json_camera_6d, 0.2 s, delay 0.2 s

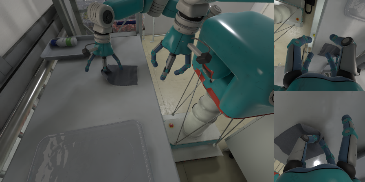R -146 -100 573, -11 76 64, -25 -65 72, 0, tips 0 -8 121, 75 0 122, 0 4 119, -75 0 122. L 93 -74 400, -15 59 79, -35 72 -60, 64, tips 0 44 124, 34 0 124, 0 -34 124, -34 0 124. Camera 1328, -2 -64 -77
{"right": {"position": [-0.146, -0.100, 0.573], "rotation": [-0.961, 0.084, -0.262, -0.252, -0.648, 0.719], "gripper": 0.000, "thumb": [0.000, -0.008, 0.121], "index": [0.075, 0.000, 0.122], "middle": [0.000, 0.004, 0.119], "ring": [-0.075, 0.000, 0.122]}, "left": {"position": [0.093, -0.074, 0.400], "rotation": [0.923, 0.372, -0.098, -0.353, 0.718, -0.600], "gripper": 0.064, "thumb": [0.000, 0.044, 0.124], "index": [0.034, 0.000, 0.124], "middle": [0.000, -0.034, 0.124], "ring": [-0.034, 0.000, 0.124]}}

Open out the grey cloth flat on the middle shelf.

{"right": {"position": [-0.146, -0.100, 0.573], "rotation": [-0.962, 0.084, -0.261, -0.252, -0.647, 0.719], "gripper": 0.000, "thumb": [0.000, 0.003, 0.114], "index": [0.075, 0.000, 0.122], "middle": [0.000, -0.009, 0.110], "ring": [-0.076, 0.000, 0.122]}, "left": {"position": [0.076, -0.086, 0.433], "rotation": [0.916, 0.400, -0.033, -0.337, 0.721, -0.606], "gripper": 0.026, "thumb": [0.000, 0.024, 0.123], "index": [0.013, 0.000, 0.123], "middle": [0.000, -0.013, 0.123], "ring": [-0.013, 0.000, 0.123]}}
